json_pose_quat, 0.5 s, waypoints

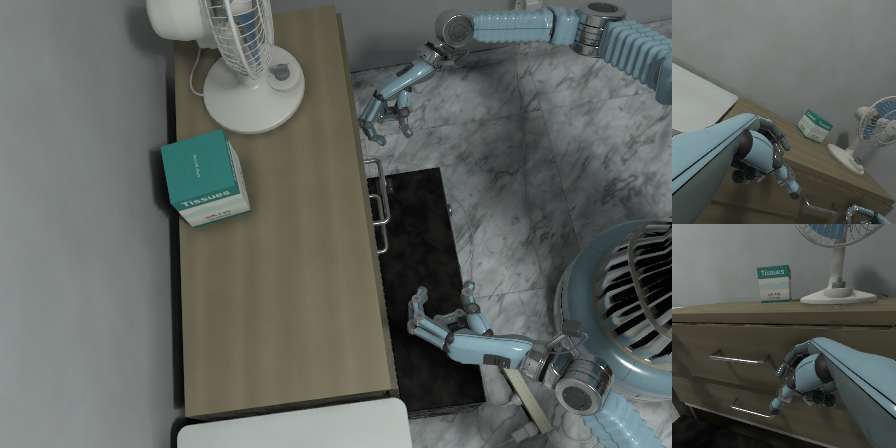R 638 -344 80, -6 67 -74, 100 9 0, 41, tips 16 61 127, 26 118 127, 7 118 127, -9 63 71, -20 61 63. L 609 57 254, 4 -95 -32, -100 -4 -1, 60, tips 16 -50 128, 25 -127 128, 7 -127 127, -9 -63 71, -20 -61 62. Camera 706 300 1269, 6 -36 -93, -99 12 -11
{"right": {"position": [0.638, -0.344, 0.080], "rotation": [0.264, -0.630, -0.689, -0.242], "gripper": 0.041, "thumb": [0.016, 0.061, 0.127], "index": [0.026, 0.118, 0.127], "middle": [0.007, 0.118, 0.127], "ring": [-0.009, 0.063, 0.071], "little": [-0.020, 0.061, 0.063]}, "left": {"position": [0.609, 0.057, 0.254], "rotation": [0.399, 0.585, -0.566, 0.423], "gripper": 0.060, "thumb": [0.016, -0.050, 0.128], "index": [0.025, -0.127, 0.128], "middle": [0.007, -0.127, 0.127], "ring": [-0.009, -0.063, 0.071], "little": [-0.020, -0.061, 0.062]}}

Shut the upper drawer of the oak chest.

{"right": {"position": [0.643, -0.345, 0.079], "gripper": 0.042, "index": [0.026, 0.118, 0.128], "middle": [0.006, 0.120, 0.127], "ring": [-0.009, 0.064, 0.071], "little": [-0.020, 0.060, 0.062]}, "left": {"rotation": [0.400, 0.585, -0.566, 0.422], "middle": [0.007, -0.128, 0.128]}}
